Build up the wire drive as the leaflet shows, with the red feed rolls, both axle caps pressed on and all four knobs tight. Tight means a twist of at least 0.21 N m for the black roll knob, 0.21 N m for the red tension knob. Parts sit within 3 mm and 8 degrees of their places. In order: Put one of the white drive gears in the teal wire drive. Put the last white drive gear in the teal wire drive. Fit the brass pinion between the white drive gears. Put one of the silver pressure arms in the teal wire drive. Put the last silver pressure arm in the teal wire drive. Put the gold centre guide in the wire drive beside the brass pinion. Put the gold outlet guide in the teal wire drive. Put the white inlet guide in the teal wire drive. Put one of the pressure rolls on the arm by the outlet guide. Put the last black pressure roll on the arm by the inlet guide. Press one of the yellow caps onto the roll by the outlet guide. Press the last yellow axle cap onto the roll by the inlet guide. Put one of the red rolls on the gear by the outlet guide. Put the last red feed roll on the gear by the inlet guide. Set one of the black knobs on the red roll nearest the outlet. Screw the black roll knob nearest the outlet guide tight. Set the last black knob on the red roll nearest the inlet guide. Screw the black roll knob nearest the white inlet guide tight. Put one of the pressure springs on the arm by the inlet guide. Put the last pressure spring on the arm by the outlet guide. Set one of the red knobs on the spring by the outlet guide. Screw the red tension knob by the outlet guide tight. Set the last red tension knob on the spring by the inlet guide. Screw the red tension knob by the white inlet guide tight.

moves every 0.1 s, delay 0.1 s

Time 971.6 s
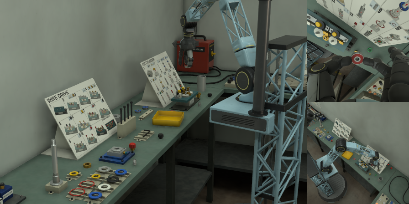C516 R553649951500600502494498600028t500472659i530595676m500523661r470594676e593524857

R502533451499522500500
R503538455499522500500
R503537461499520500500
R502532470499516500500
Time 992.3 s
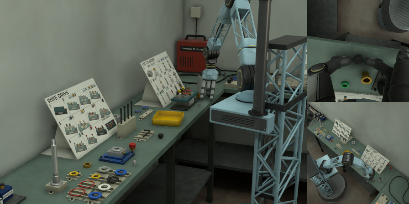C516 R590697962500600500471500404032t500471658i530619662m500526660r470622659e616541890

Rt500503500m500495500
Rm500495500
Rt500503500m500495500
Rt500504500m500499500
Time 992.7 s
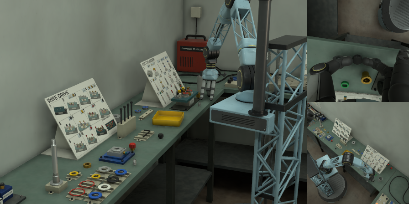C516 R590697962500600500471500404023t500474658i530619662m500521660r470622659e616541890

Rt500504497i500504496m500493496r500501499
Rt500508495i500501499m500484491r500498502
Rt500512493i500497502m500478487r500494505
Ri500495504r500492506
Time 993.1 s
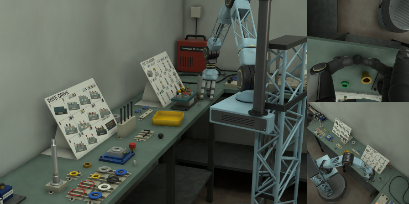C516 R590697962500600500471500404020t500476657i530616665m500519659r470619662e616541890

Rt500513493i500495504m500478488r500491506
Ri500497502r500494504
Ri500498501r500498501
R500499500i500498501
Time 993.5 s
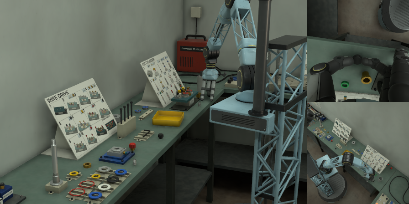C516 R590697962500600500471500404019t500476657i530609669m500519659r470605672e616541890

R500495500t500513493i500497502r500503498
R500490500i500495503
R500481500
R500472500
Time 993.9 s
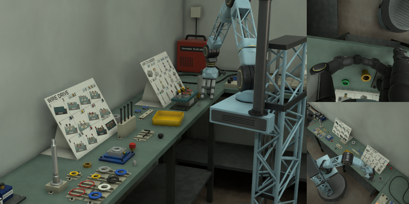C516 R590693962500600500471500404019t500476657i530605672m500519660r470604673e616539887

R500460500i500497501
R499452498
R492451491499498500500i500497501
R483458482499496500500i500495502
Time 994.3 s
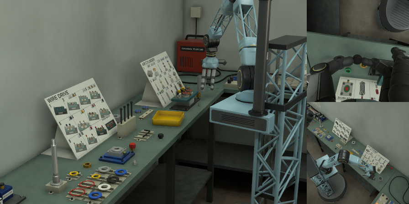C516 R589673961500600500473500404019t500476657i530601673m500519660r470605673e618530876

R471476472499493500500
R463492463499490500500i500495502
R460500459500488499500
R459500458500488500500
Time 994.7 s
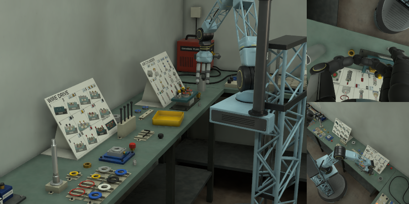C516 R574667946500600501486501401019t500476657i530596676m500519660r470605673e614524866

R460500459499488500500
R462500462499489500500
R468503468499491500500
R476506475500494501500
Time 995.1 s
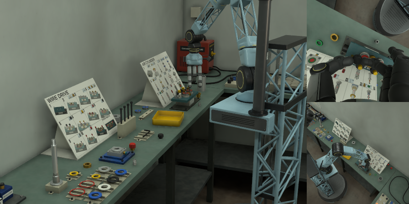C516 R558667929501600500503500400019t500476657i530595676m500519660r470605672e609521860

R487510487500497501500
R496511496
R500507500
hold
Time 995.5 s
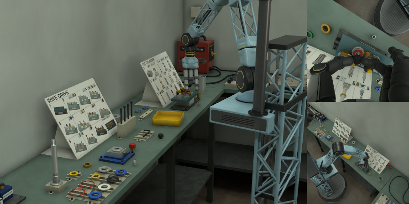C516 R554671926500600500505500400019t500476657i530595676m500519660r470605672e607522861

hold
hold
hold
R500501499502497500500
R500503499504494500500
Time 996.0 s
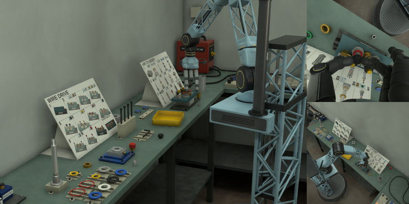C516 R555671926500600501506501400019t500476657i530595676m500519660r470605672e607522860

R500505498504495501500
R501506499502497501500
R501506500
R500505500
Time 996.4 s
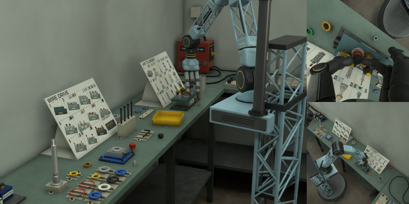C516 R555674925499600505512505401019t500476657i530595676m500519660r470605672e607522860

hold
R500502500
hold
hold
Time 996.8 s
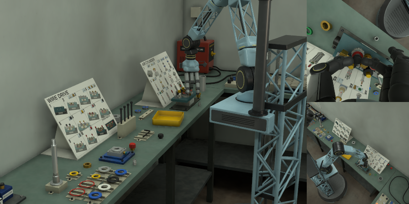C516 R554675925499600505512505401019t500476657i530595676m500519660r470605672e607522861

R500500501489505499500t500512494m500480489
R500500502479512498500t500510495m500482491
R499501502482522500500t500510495m500484491
R499501500492531501500t500509496m500484491
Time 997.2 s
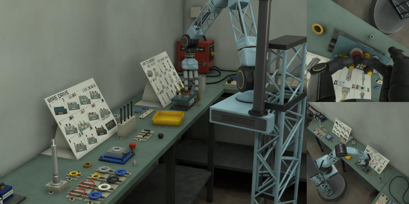C516 R554674926499599485494485401019t500477657i530595676m500519661r470605672e608527869

R499501499497542501500t500508497m500484491
R499502499497551501500e496495490
R499502500498554502500t500507497m500485491
R499502500499553502500t500507498
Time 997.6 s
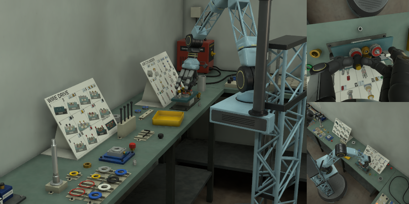C516 R554674925486598487431481430019t500477656i530595676m500519661r470605672e607524865

R498501500499551501500
R498501501499548500500
R498502501500545500500
R499502501500541500500
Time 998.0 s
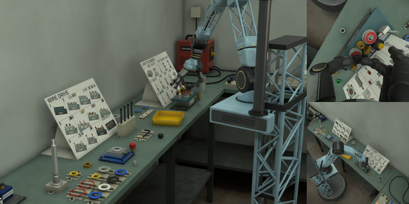C516 R554674926481598499402481494019t500477656i530595676m500519661r470605672e604521857

R499501502500539500500
R499501502500538499500
R499501503500536499500
R500501503499535499500
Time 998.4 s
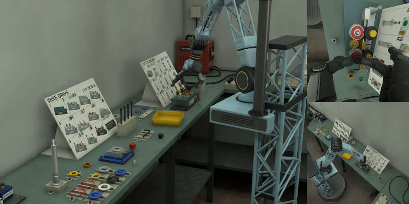C516 R554674926484598509414482548019t500476657i530595676m500519661r470605672e598520851

R500502503499535499500
R500502503499536499500
R501501503499536499500
R501501503499536499500
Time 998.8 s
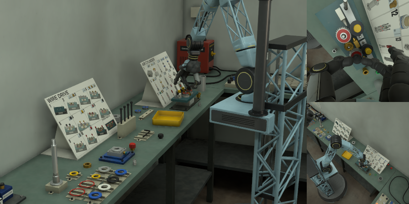C516 R554674926492599513451485586019t500476657i530595676m500519660r470605672e589520846

R502502503499538499500
R502502502498539499500e472507490
R502502502498541500500
R502502502498543500500
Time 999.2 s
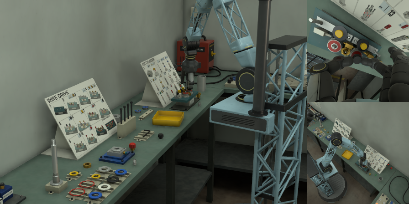C516 R554675926501599511508489599019t500476657i530595676m500518660r470605672e578523841

R503502501499544500500
R502502501499546500500
R502502500499548501500
R502502500499548501500
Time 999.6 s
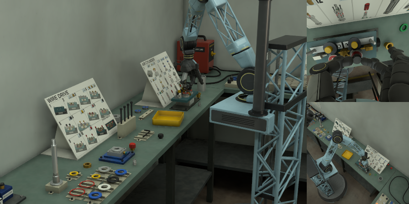C516 R554675926506600506570491571019t500476658i530595676m500518660r470605672e567527839

R502502499500548500500
R501502499500549499500
R501502499500549499500
R501502499500548499500e469519493
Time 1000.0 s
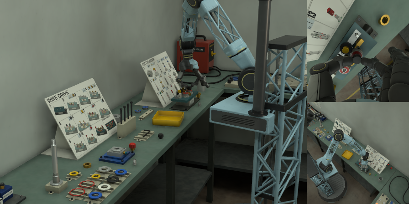C516 R555675926508600500599492506019t500475658i530595676m500518659r470605672e555533836

R500502499500549498500
R500502499500550498500t500506498m500490495r500502498
R500502499499544498500t500502499m500496498r500501499
R500501500499534498500t500499500m500500499r500501500
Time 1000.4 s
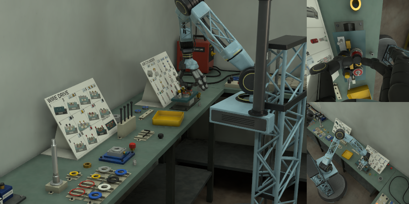C516 R555675926508599493579490439019t500476658i530595676m500518660r470603674e543542834

R500499500499509499500m500501500
R500497500500481500500t500498500m500501500
R500495500501463501500t500498500m500501500
R500494501501454502500t500497500i500505498m500504500r500504498
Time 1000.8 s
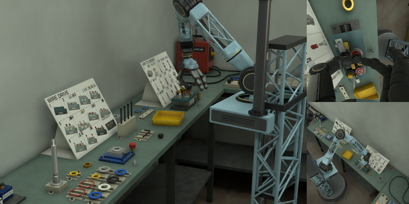C516 R555674926509599494584489446021t500474658i530595676m500519659r470604672e543542834

R500496501501451502500t500496500i500515492m500507500r500512492
R501498500501451501500t500498500i500517491r500513491
R500499499500451500500i500516490r500513490
R499500500500451500500i500515489r500510492
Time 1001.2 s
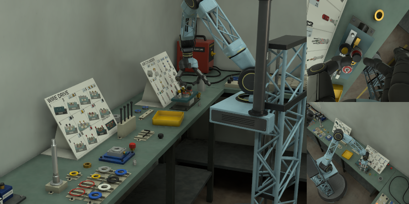C516 R555673926509600502598491518030t500471657i530610668m500525660r470616665e556532835

R500500501500452500500i500512491r500506495
R500499500501453500500i500509493r500504496
R500499500501453500500
R500500499502455499500r500503497
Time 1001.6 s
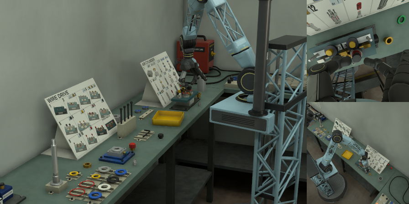C516 R554673926506600508560491579031t500471657i530624658m500526660r470622659e568526837

R500500500502457499500r500505496
R500500499502458500500
R501500500502460500500r500503497
R501499500502462501500
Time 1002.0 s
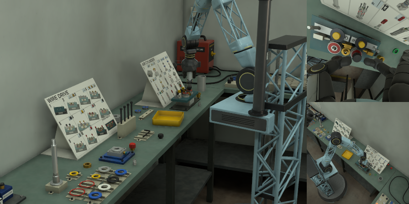C516 R554673926500599512498488599031t500471657i530624657m500526660r470625657e579522840

R500500499502463501500
R501500500502465501500
R501500500501465501500
R501499500501466502500
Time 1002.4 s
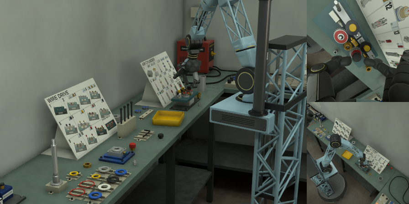C516 R554673926491599513440484578031t500471657i530624657m500526660r470625657e591519845

R501500500501466502500
R501500500501466502500
R500500500500466502500e514502512
R501500500500466501500
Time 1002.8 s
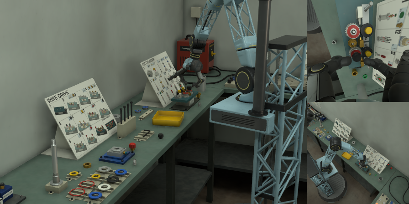C516 R554672926483598507409481537031t500471657i530624657m500526660r470625657e599519850

R500501501500465501500
R500500501500463501500
R500500501499460501500
R500500500499457501500
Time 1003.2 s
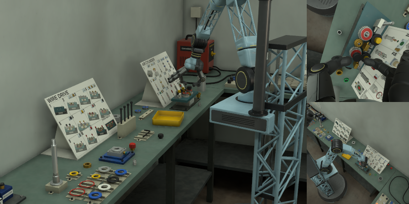C516 R554672926481598497404480481031t500471657i530624657m500526660r470625657e604521857

R500501501499454500500
R500500501500451499500
R499502500501448499500
R499503499501447499500t500501500
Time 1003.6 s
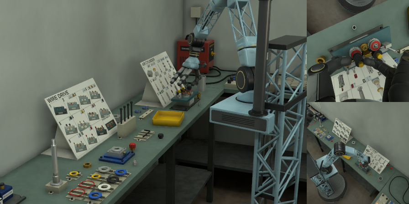C516 R554673926487598486435481427031t500471657i530624657m500526660r470625657e606524863

R500504499501454499500t500505500m500496500
R500504500502464499500
R500503499501478499500m500496500
Rt500503500m500496500
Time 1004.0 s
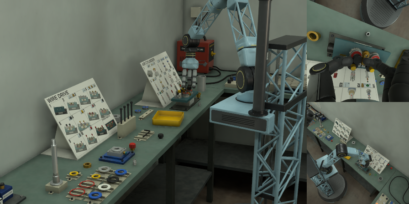C516 R554674925498599483492483402025t500475657i530624657m500523660r470625657e606527869

R499500500t500498500m500496500
Rm500496500
Rm500496500
Rm500496500
Rt500502500m500499500
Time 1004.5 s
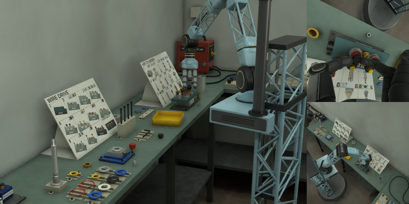C516 R554674925499599483494483402021t500474658i530624657m500518660r470625657e606527869

Rt500504499i500498502m500496498r500496503
Ri500496503r500493506
Rt500504499i500495504m500495498r500493506
R500500500500505500500t500504499i500496503m500494498r500494505
R500501500499518500500t500505498i500493505m500493497r500492506
